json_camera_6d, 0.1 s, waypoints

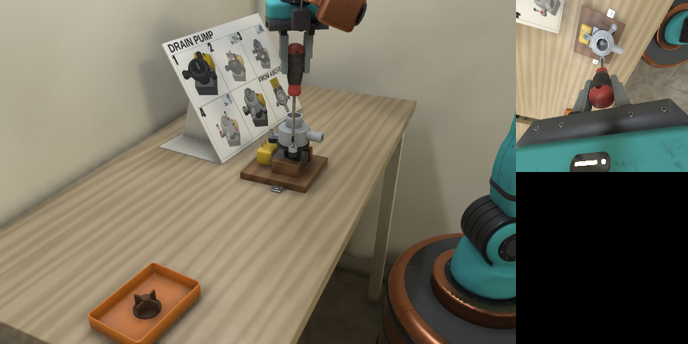R 72 -204 937, 0 88 48, 99 -7 12, 32. Camera 526, 0 -88 -48
{"arm": {"position": [0.072, -0.204, 0.937], "rotation": [-0.137, -0.472, 0.871, 0.991, -0.067, 0.120], "gripper": 0.032}}

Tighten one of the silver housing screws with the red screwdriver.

{"arm": {"position": [0.070, -0.203, 0.936], "rotation": [-0.785, -0.288, 0.548, 0.619, -0.379, 0.688], "gripper": 0.022}}
